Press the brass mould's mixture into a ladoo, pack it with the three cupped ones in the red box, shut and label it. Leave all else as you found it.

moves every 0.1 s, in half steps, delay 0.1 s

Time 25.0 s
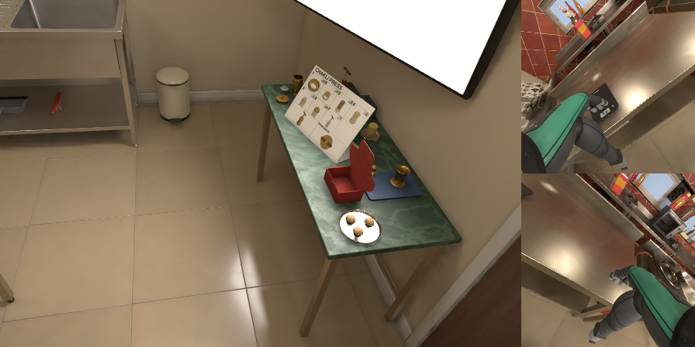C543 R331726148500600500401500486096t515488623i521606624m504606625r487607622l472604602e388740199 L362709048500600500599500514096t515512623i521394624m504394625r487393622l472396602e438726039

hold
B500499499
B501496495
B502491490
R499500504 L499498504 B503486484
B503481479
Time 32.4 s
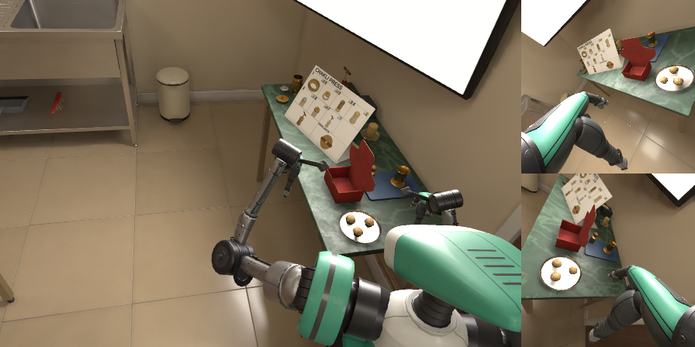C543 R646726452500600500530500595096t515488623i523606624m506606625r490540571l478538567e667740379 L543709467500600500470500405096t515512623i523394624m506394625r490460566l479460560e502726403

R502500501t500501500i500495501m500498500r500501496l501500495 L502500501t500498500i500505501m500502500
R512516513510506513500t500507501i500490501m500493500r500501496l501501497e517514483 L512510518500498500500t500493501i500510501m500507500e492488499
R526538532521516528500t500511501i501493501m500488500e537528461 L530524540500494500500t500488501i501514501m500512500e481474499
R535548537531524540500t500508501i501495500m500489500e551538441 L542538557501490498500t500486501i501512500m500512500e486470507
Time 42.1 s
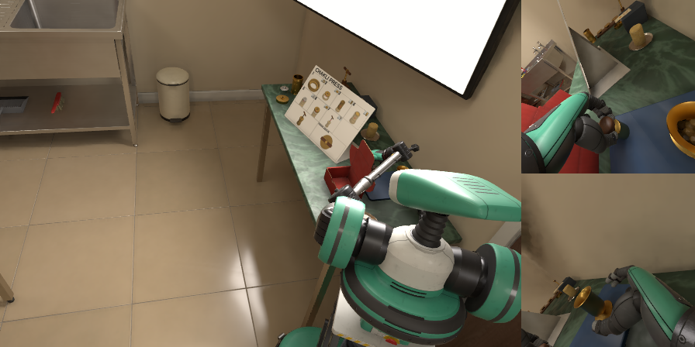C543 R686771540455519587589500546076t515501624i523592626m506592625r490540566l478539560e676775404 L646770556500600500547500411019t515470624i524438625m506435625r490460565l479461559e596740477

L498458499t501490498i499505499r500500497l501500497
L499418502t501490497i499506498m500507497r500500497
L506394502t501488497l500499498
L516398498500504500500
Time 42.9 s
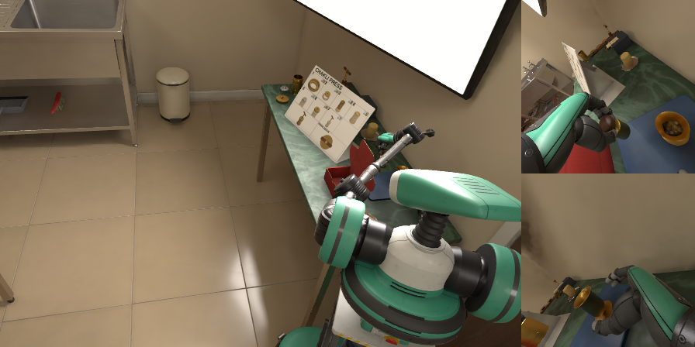C543 R686771540455519587589500546076t515501624i523592626m506592625r490540566l478539560e676775404 L654747556500600500525500403013t515468623i524439625m506439624r490459559l479459554e599730480

L578504494501568498500t502483494i498511497m500506498e499482508
L579506495499568497500t503481494r500499498l500500499e504476506
L582506494499568497500t503479492i498511496m500507497e510466506
L578502494501562498500e516458504
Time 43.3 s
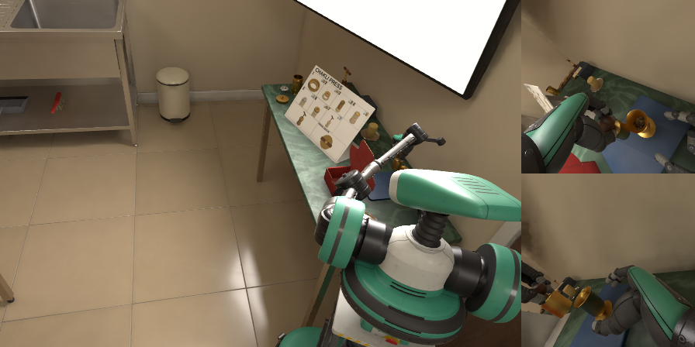C543 R686771540455519587589500546076t515501624i523592626m506592625r490540566l478539560e676775404 L672748555499600499471499404013t515468624i524440625m506440624r490458557l478459552e601724482

L548500498501540498500e510470502
L518498498e502490501
Le496502500
L498498499501500498500
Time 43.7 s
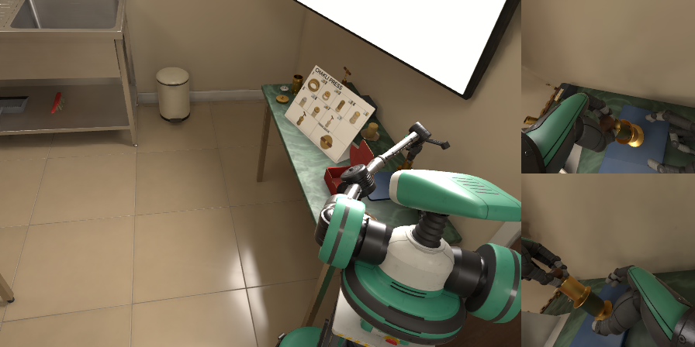C543 R686771540455519587589500546076t515501624i523592626m506592625r490540566l478539560e676776404 L679748554499600499454499411013t515467624i524440625m507440624r490458557l478459552e602720482

L497500501501500498500
L500500500
R499500502t500503500i500498500m500497500 L500502500
R493502519t500504500i500499500m500499500e507492516 L499510504
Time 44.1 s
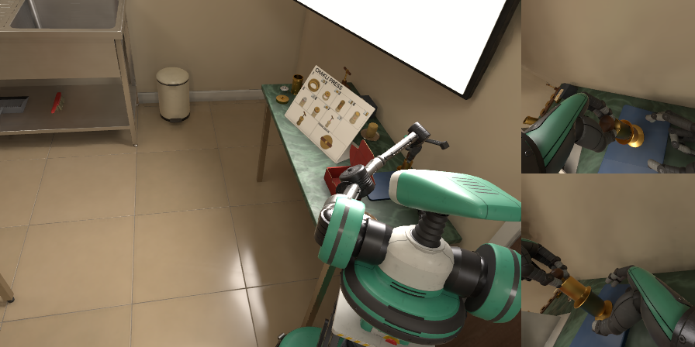C543 R686771540455519587589500546076t515502624i523592626m506592625r490540566l478539560e676775404 L679748555500600500454500411013t515467624i524440625m507440624r490458557l478459552e602720483

R483506536t500511500i500496500m500495499r500500498l500500498e506486533 L497520507
R480508546t500502500i501500500m500499500r500500499l501500500e501482541 L498528506e495500502
R478510545t500498500i500499500r500500501e494482543 L499534502e490506503
R479508543r500500501l500500501e489480543 L498536499
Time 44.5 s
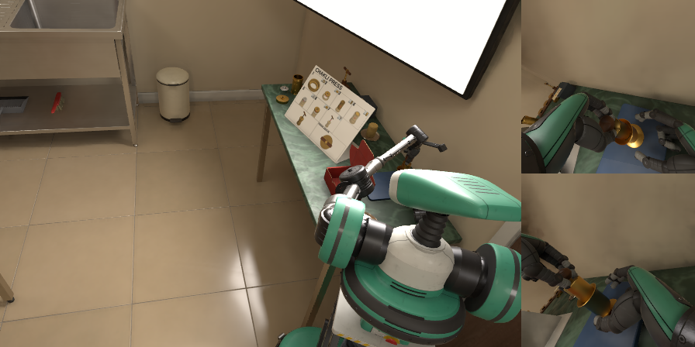C543 R682773549455519587589500546068t515507624i524590626m506589625r490540566l479539559e677772412 L678754556500600500454500411012t515467624i524440625m507440624r490458557l478459552e601721483

R480506539e489482539 L499536497
R486504525498500499500e492488525 L499526497
L498518499t504479492i498512496r499499499l500499499
L500514500
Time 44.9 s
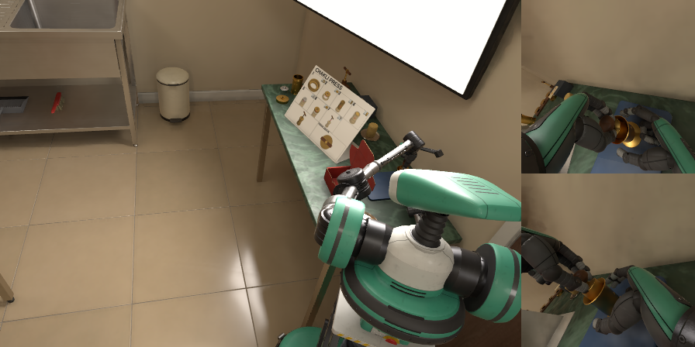C543 R679774554455520587589500546070t515505624i524590626m506589625r490540566l478539560e675769417 L678759555500600500454500411012t515467624i523440625m507440624r490457557l478459552e600724482

L500518500
L500518500
Rt500503500i500498500m500497500 L498520499
Rt500505500i500496500m500495500 L498522499
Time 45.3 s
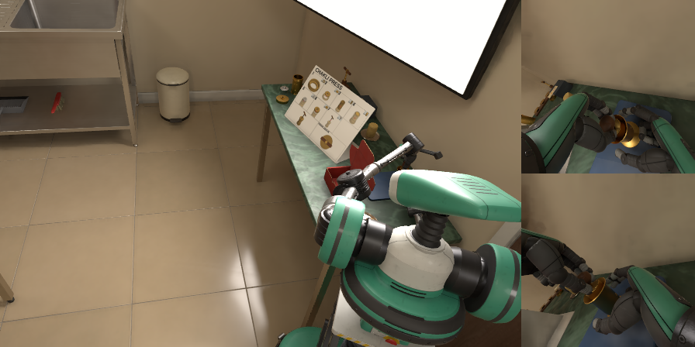C543 R679774554455520587589500546069t515505624i523589626m506589625r490540566l478539560e675769417 L678761555501600501454501411012t515468624i524440625m507440624r489457556l478458551e600725482

Rt500505500i500496500m500495500 L498522499
Rt500505500i500496500m500495500
Rt500505500i500496500m500495500
R501500503t500504500i500496500m500495500
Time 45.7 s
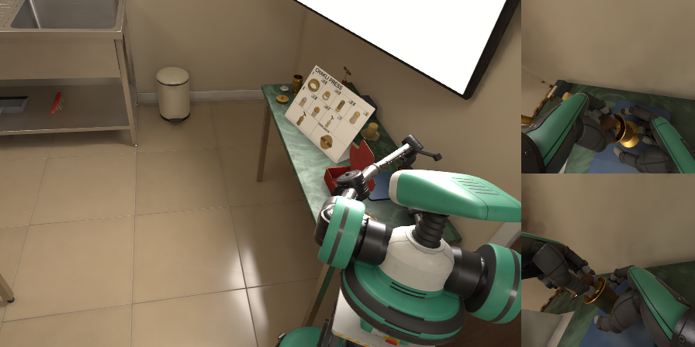C543 R679774554455520587589500546057t515512624i523584626m506582625r490540566l478539560e675769417 L679763555501600501454502411012t516467623i524440625m507441624r489457556l478458551e600725482

Rt500504500i500496500m500495500 L497512501t503480493i498511497m499506498
Rt500504500i500495500m500495500
Rt500504500i500495500m500495500
Rt500504500i500495500m500495500
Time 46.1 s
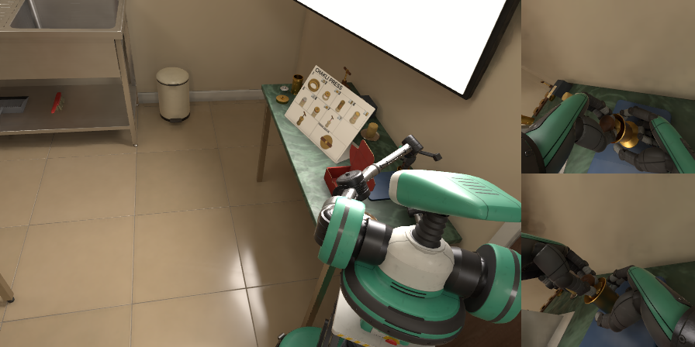C543 R679774554455520587589500546046t515516624i523578626m506577626r490540566l478539560e675769417 L679763555501600501454502411011t516467623i523440625m506441624r489457556l478458551e600725482

Rt500504500i500495500m501500500
Rt500504500i500498500m500501500
Rt500504500i500500499 L497512501
Rt499500500 L497514501
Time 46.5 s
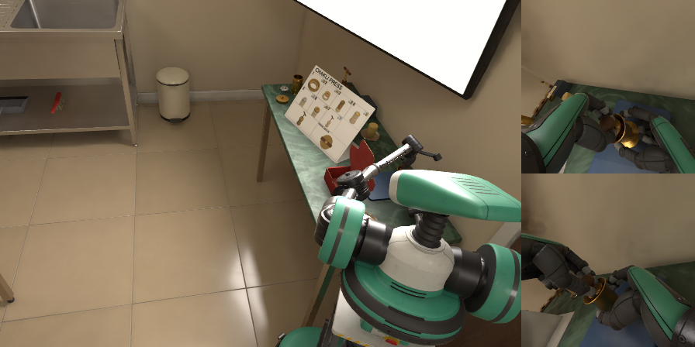C543 R679774554455520587589500546042t515520624i524577626m506577626r490540566l478539560e675769417 L679763555501600501454502411011t516467623i523440625m506441624r489457556l478458551e600725482

Rt500507499i500494499m500495499r500500499l501500499 L497518501
Rt501515497i499489499m500490498r500500497l501500497 L497520501
Rt502522494i499486498m500487496
Rr500500497l501500497 L497520501t502479493m500504499
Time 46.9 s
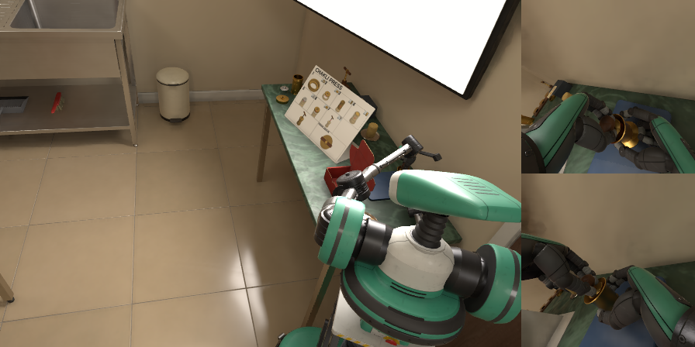C543 R679774554455520587589500546039t515522624i524576625m506576626r490540564l479539558e675769417 L679763555501600501454502411011t516467623i523441625m506442624r489457556l478458551e600725482

Rt502521494i499486497m500488496r500500497
Rr500500497l500500498
Rr500500497l500500498
Rr500500497l500500498
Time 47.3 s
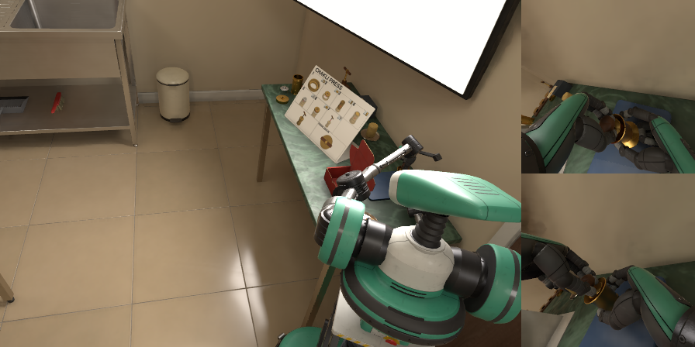C543 R679774554455520587589500546038t515523624i524575625m507575625r490540560l479539555e675769417 L679763555501600501454502411011t516467624i523441625m506442624r489457556l478458551e600725482

hold
Rr500501498l500501498 L497518501
L496508500
L497498501
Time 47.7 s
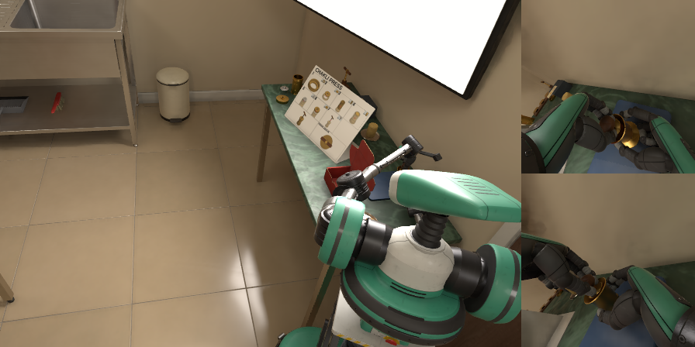C543 R679774554455520587589500546038t515523624i524575625m507575625r490540558l479540553e675769417 L679763555501600501454502411011t516467624i523441625m506442624r489457556l478458551e600725482

Rm499488497r499501499l500501499 L497488501
L498474499
L501450498
Rt500523494r500501499l500501499 L501430498
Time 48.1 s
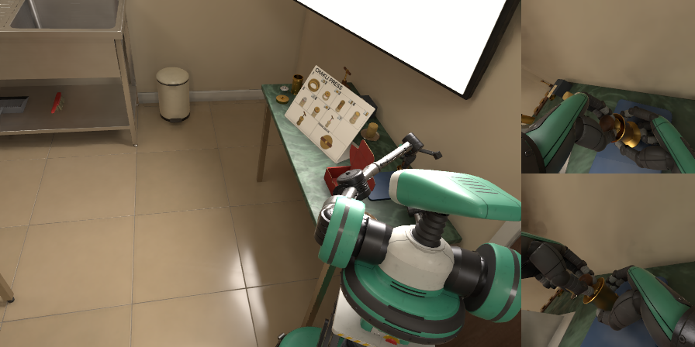C543 R679774554455520587589500546038t516521624i524574625m506574625r490541557l478541552e675769417 L678758556500600500454500411011t515466624i523440625m506441624r489457556l478458551e600723482

L496432500i498513495
L484440502497494501500
L462458502499472502500
L441478502500450500500
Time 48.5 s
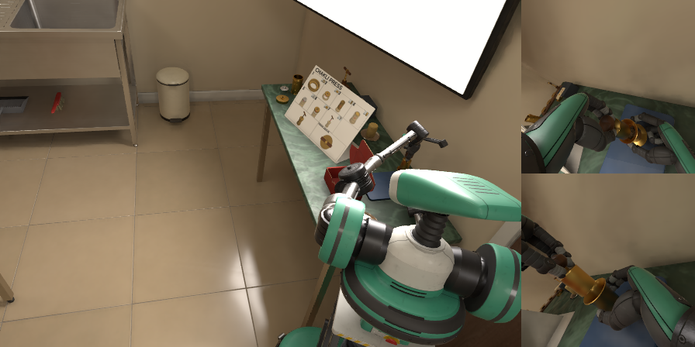C543 R679774554455520587589500546038t515521624i524574625m506574625r490542556l478542551e675769417 L675746556500600500461500408011t515466624i524440625m506441624r489457556l478458551e599719484

L428494504500438500500
L421500503499436502500
L421504503499436502500e471508508
L426508503499438502500
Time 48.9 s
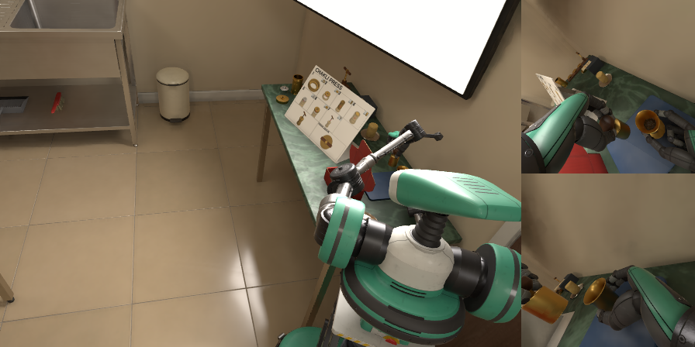C543 R679774554455520587589500546038t515521624i524574625m506574625r490542556l478542551e675769417 L661745556500600500499500400011t515466624i524440625m506441624r489457556l478458551e594722485

L432520503499440502500
L445536502499450502500
L462560502499472502500
L478578502499490502500
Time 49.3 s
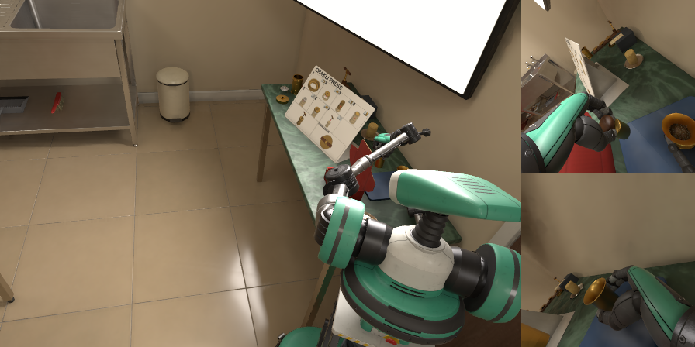C543 R679774554455520587589500546038t515521624i524574625m506574625r490542556l478542551e675769417 L649750557500600500537500407011t515466624i524440625m506441624r489457556l478458551e590724486

L488590502
L497584501
L500562500
L501536498t501487496i499508498m500503499
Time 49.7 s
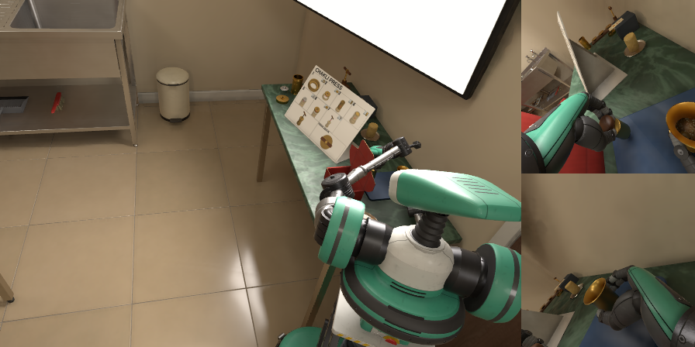C543 R679774554455520587589500546038t515521624i524574625m506574625r490542556l478542551e675770417 L647767557500600499538499408011t515466623i524440625m506441624r489457556l478458551e588732484

L500516500t500497499i500502500m500501500
Lt500501500i500499500m500499500
Lt500501500i500499500m500498500
Lt500501500i500498500m500497500
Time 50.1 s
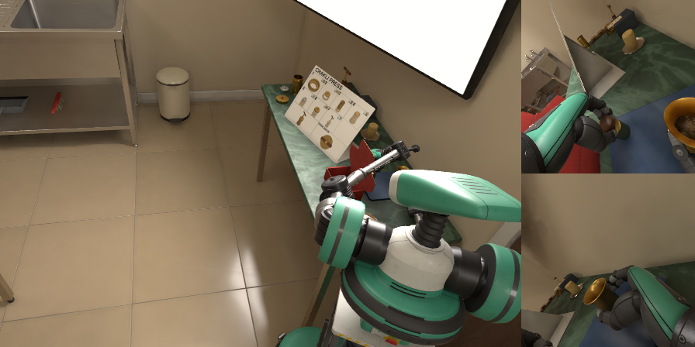C543 R679774554455520587589500546038t515521624i524574625m506574625r490542556l478542551e675769417 L647770557500600500538500408014t515468624i524439625m506440624r489457556l478458551e588734483

Lt500502500i500497500m500497500
Lt500507500i500492500m500491501r500501502l500501501
Lt500515500i500484500m500486501r500500504l501502505
Lt500518500i499485500m500486501r500501505l500501503
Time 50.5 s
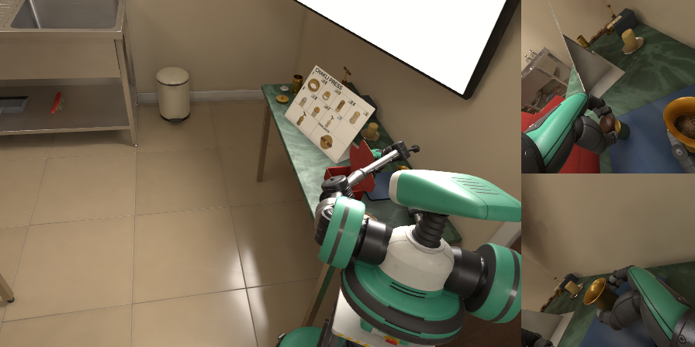C543 R679774554455520587589500546038t515521624i524574625m506574625r490542556l478542551e675770417 L647770557500600500538500408031t515476624i524430625m506430625r490458558l478459553e588734483

Lt500512500i500492500r501503504l501502505
Lt500502500i500499500m500497500r501502504l501501504
Lr500501505
L500484500r500499503l500500502
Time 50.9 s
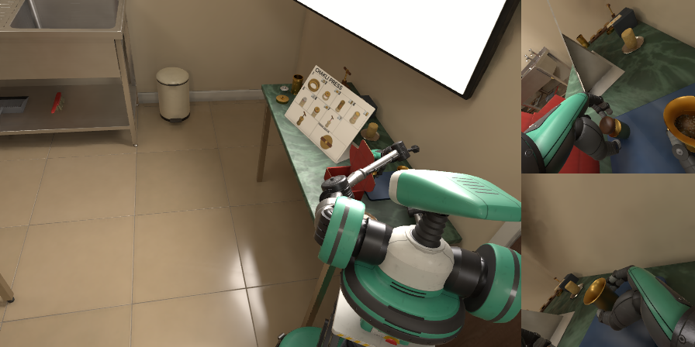C543 R679774554455520587589500546038t515521624i524574625m506574625r490542556l478542551e675770417 L647771557500600500538500408048t515485624i524422625m506422625r490460564l479461558e588734483

L501442498r500500502
L503414499e501462513
L503438499e501468509
hold
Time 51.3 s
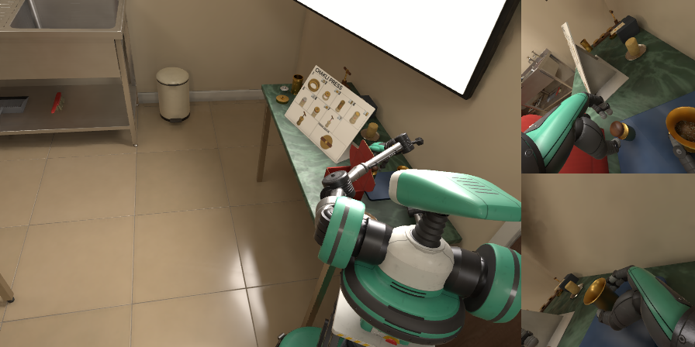C543 R679774554455520587589500546038t515522624i524574625m506574625r490542556l478542551e675769417 L647758557500600500538500408047t515484624i524423625m506422625r490460566l478461559e589728485

hold
hold
hold
hold
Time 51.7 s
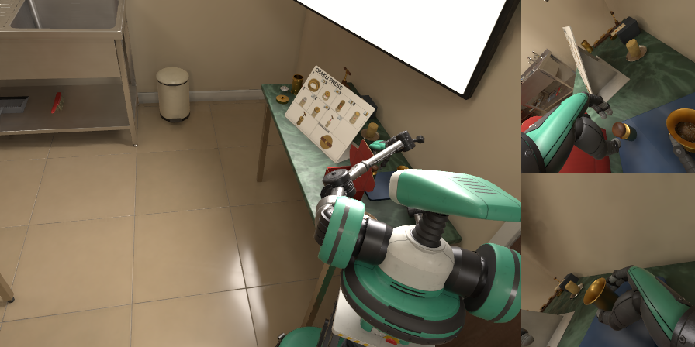C543 R679774554455520587589500546038t515521624i524574625m506574625r490542556l478542551e675769417 L647758557500600500538500408047t515484624i524423625m506422625r490460566l478461559e589728485

hold
R502492501497500501500 L507466492504508500500t500502500i500497500m500497500
R500482500493500506500t503529491i498484497m500485495r500501500e527498502 L517434485510518502500t500503500i500496500m500496500
R493472495484506513500t503531491i498483497e535496503 L533414476516530504500
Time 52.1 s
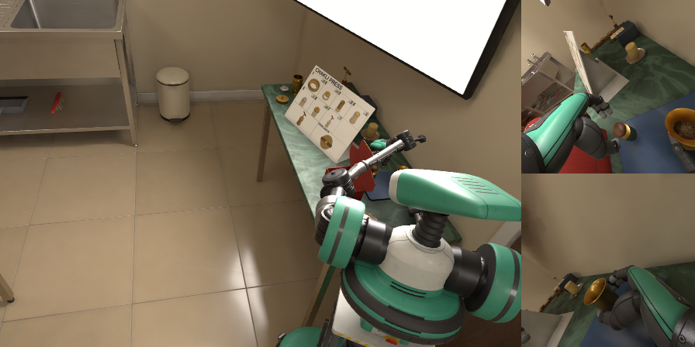C543 R680774554455521587589502546038t514522624i524574625m506574625r490542556l478542551e676769417 L648754556500600502535502406049t515485624i524421625m506421625r490460566l478461559e588728485

R485468488474512522500t504531490e536492508 L547412469517536505500
R478470480464516531500t504532490i498483496m499484495e529486518 L552418467518538503500
R471476476454520540500e526476532 L549426468514536501500
R465482473449524549500e527466545 L545438473513532501500
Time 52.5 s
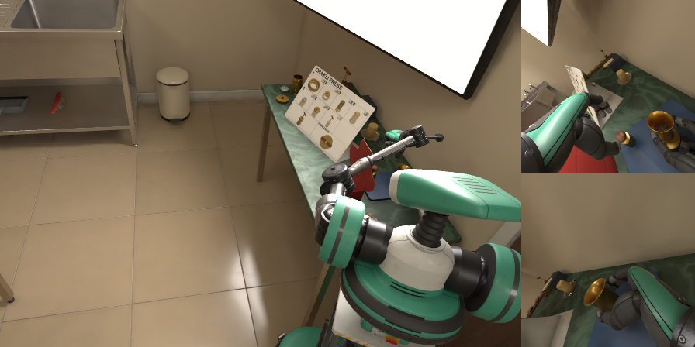C543 R675768551459533585590532531037t514522624i523574625m506574625r490543556l478542551e683766420 L659735550499599515507516401054t515487624i524419625m506418625r490460566l478461559e587723487

R465488473448524555500e528456554 L539448477511526500500
R465494473449524559500e526452553 L525470486506516500500
R463496473450526560500e509456549
R466508472453526563500e501466537
